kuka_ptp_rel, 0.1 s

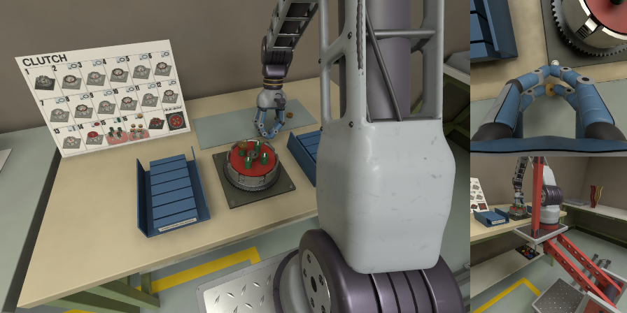R joints 15 38 103 2 59 -100, 744 -113 895, -32 12 -94, 12 99 8, 0, tips 18 -3 146, 18 7 146, -18 15 146, -18 -13 144. Torso joints 406. Base. Head -19 49. Camera 287 165 1374, 62 -21 -76, -32 -95 0

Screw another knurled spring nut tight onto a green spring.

PTP_REL {A1 -0.99, A2 -1.20, A3 -0.02, A4 -1.58, A5 2.14, A6 -1.90}
GRIP(0.1)
